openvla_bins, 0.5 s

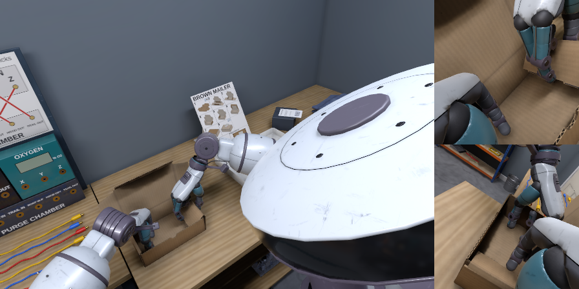R -95 239 998, 10 82 57, -82 39 -42, 26, tips 21 30 153, 22 98 154, 8 54 93. L -226 322 946, 17 80 58, 16 55 -82, 15, tips 22 -32 153, 23 -80 154, 9 -54 93. Base. Camera 808, -9 -81 -57

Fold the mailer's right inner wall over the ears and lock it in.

132 126 131 128 128 128 0 132 163 117 132 99 122 128 128 121 128 128 128 128 128 128 71 128 129 127 127 122 128 128 128 128 128 128 128
